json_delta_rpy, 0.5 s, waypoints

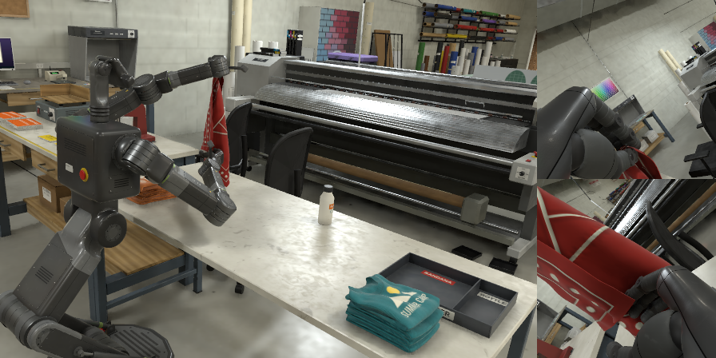R 564 52 210, 20 98 1, 98 -20 0, 37, tips 15 21 124, 21 73 125, 4 73 125, -13 74 121, -27 75 109. L 622 35 554, 50 56 -66, -44 -49 -76, 0, tips 12 -39 124, 21 -49 125, 3 -51 126, -13 -47 122, -28 -49 109. Base. Camera -858 -1490 778, 73 60 -31, 65 -76 6

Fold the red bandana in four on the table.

{"right": {"position": {"x": -1.8, "y": 3.0, "z": 22.7}, "rotation": {"roll": 1.0, "pitch": -0.1, "yaw": 0.0}, "thumb": {"thumb_x": 0.1, "thumb_y": -0.3, "thumb_z": 0.0}, "index": {"index_x": 0.0, "index_y": 0.2, "index_z": 0.0}, "middle": {"middle_x": 0.0, "middle_y": -0.1, "middle_z": 0.0}, "ring": {"ring_x": 0.0, "ring_y": -0.2, "ring_z": 0.0}, "little": {"little_x": 0.3, "little_y": -0.2, "little_z": 0.0}}, "left": {"position": {"x": 0.1, "y": 0.0, "z": 0.1}, "thumb": {"thumb_x": 6.5, "thumb_y": -28.5, "thumb_z": -13.2}, "index": {"index_x": -2.0, "index_y": 15.4, "index_z": -7.2}, "middle": {"middle_x": 1.4, "middle_y": 10.0, "middle_z": -5.0}, "ring": {"ring_x": 0.0, "ring_y": 0.1, "ring_z": 0.0}}, "base": {"forward": 0.1, "left": -0.1, "turn_left": 0.0}}
